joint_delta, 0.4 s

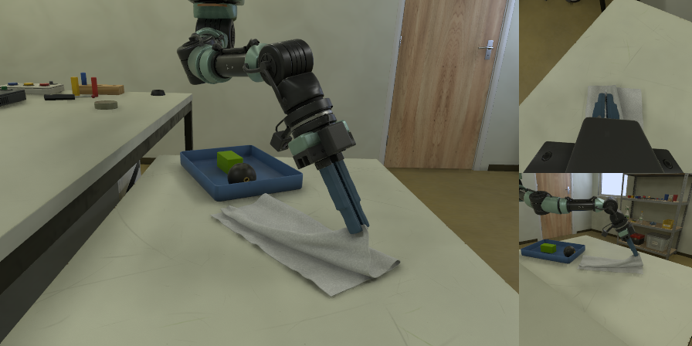R joints 6 78 -71 44 77 -63 3, 703 249 788, 35 41 -84, 55 -82 -18, 3. Torso joints 412. Camera 1189 103 1019, -95 2 -32, 1 100 2

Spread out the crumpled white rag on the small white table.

R436558477482475392592502
